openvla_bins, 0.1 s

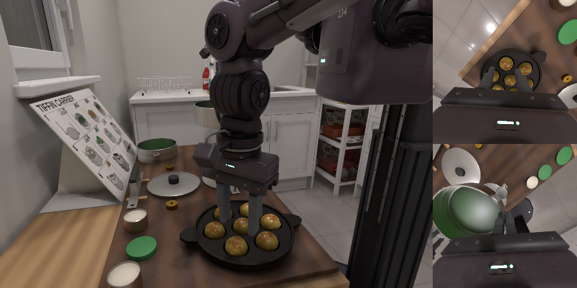R 44 -119 708, 2 95 32, 43 -30 85, 4. L 37 126 398, 2 95 31, -79 -18 58, 45. Base. Camera 1115, -2 -95 -31

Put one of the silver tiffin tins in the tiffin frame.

129 134 127 128 128 128 1 128 128 128 128 128 128 105 128 128 128
